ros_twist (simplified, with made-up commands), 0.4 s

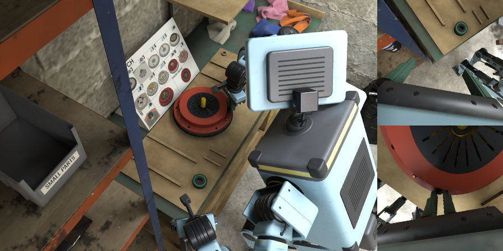R 432 -141 71, 0 0 -100, 87 -50 0, 14. L 289 398 154, 33 -35 -88, -72 -70 0, 110. Base. Camera 89 724 1237, 31 -48 -82, -84 -55 0

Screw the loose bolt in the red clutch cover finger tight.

right_twist: {linear: {x: -0.004, y: 0.007, z: 0.000}, angular: {x: 0.00, y: 0.00, z: -1.25}}
right_gripper: {position: 0.000}
left_twist: {linear: {x: 0.000, y: 0.000, z: 0.000}, angular: {x: 0.00, y: 0.00, z: 0.00}}
left_gripper: {position: 0.110}
cmd_vel: {linear: {x: 0.000, y: 0.000}, angular: {z: 0.000}}
